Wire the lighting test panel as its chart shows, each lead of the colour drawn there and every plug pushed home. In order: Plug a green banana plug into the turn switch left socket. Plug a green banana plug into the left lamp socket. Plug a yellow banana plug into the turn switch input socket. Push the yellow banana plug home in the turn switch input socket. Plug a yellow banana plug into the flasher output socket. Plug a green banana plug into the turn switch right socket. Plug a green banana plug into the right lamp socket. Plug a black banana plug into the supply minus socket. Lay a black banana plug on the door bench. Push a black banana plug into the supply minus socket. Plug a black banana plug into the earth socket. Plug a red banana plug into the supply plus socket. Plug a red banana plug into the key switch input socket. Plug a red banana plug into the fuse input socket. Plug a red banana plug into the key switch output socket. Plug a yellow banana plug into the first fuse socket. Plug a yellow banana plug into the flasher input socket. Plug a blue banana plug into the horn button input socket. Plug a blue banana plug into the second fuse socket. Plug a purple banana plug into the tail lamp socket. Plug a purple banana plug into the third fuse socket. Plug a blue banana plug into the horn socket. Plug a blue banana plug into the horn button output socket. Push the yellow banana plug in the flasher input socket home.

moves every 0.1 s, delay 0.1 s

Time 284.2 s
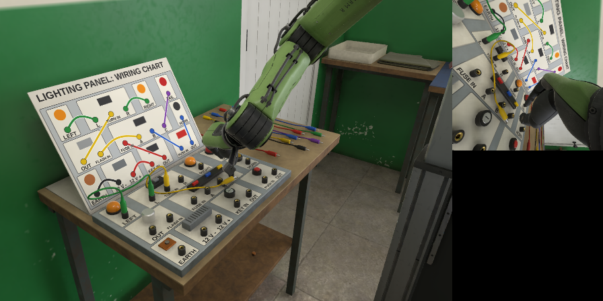C528 R499606435527580553421486560011t515529624i515565625m506544574r490540565e545540453

R500502500501501499500
R500505501501502497500
R500510501502504495500
R499514502504506492500
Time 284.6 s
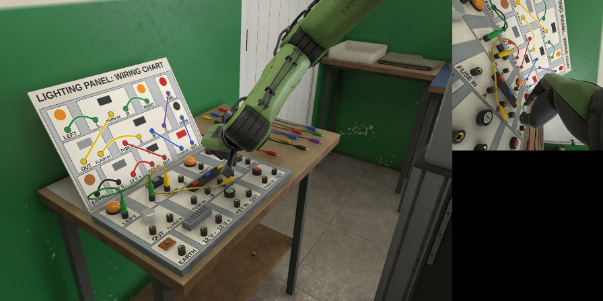C528 R499608436531579554422488562011t515529624i515565625m506544574r490540565e545541452

R498515502504507491500
R499516502504507491500
R500516503503506490500
R500516503502505491500
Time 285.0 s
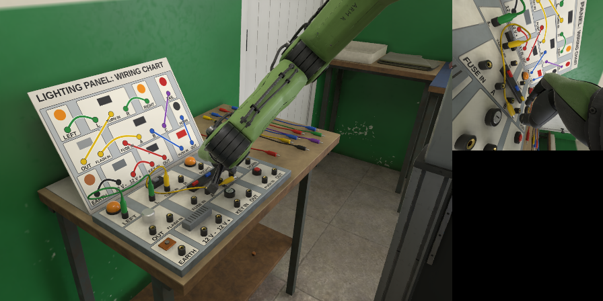C528 R500615437547570554428495569011t515529624i515565625m506544574r490540565e544548444

R500515502500504495500
R500513501
R500511501498501501500
R500509500
